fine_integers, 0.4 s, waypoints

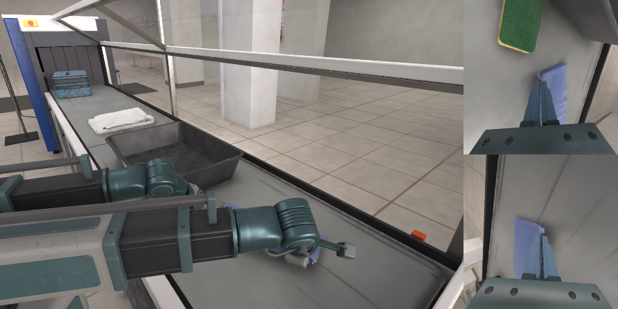R 327 -716 57, 53 -22 -82, -76 31 -58, 3. L 438 -451 58, 53 -23 -82, 76 -31 58, 3. Camera -139 -611 529, 90 13 -42, 13 -99 -1
32681,-71609,5746,-15157,22533,-7207,338,43822,-45111,5810,21497,14428,4479,343

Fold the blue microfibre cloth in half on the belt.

27456,-69492,2792,-16325,24276,-4220,172,38539,-42957,2872,23603,15841,2623,15
